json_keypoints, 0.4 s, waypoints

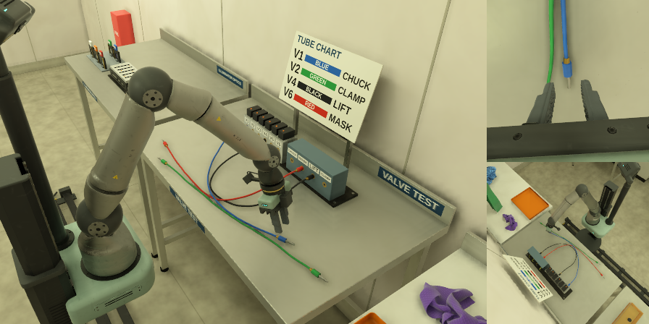R 491 -201 65, 11 -23 -97, 92 40 1, 32. Base. Camera -93 -887 907, 45 69 -57, 83 -55 0
{"arm": {"points": [477.6, -173.3, 181.2, 466.6, -211.9, 65.1, 514.6, -190.8, 65.4]}, "base": [0.0, 0.0, 0.000]}

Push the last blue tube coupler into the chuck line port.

{"arm": {"points": [479.8, -171.8, 166.4, 471.3, -209.2, 50.3, 513.9, -190.9, 50.6]}}
